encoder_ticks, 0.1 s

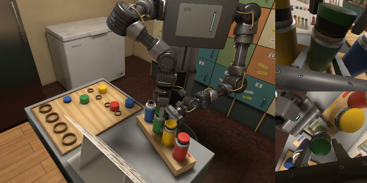R joints 97 17 -125 105 -56 -2 -98, 477 -157 951, 0 0 -100, 100 6 0, 58. L joints 19 5 -63 81 -3 -17 21, 476 -156 854, 51 -77 -37, -83 -55 0, 60. Torso joints 854. Base. Camera 1185 -211 1550, -82 -7 -57, -11 99 3
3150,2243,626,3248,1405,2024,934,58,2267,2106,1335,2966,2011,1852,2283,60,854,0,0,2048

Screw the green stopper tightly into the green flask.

3149,2243,625,3247,1406,2025,932,18,2267,2106,1335,2965,2011,1852,2283,50,854,0,0,2048
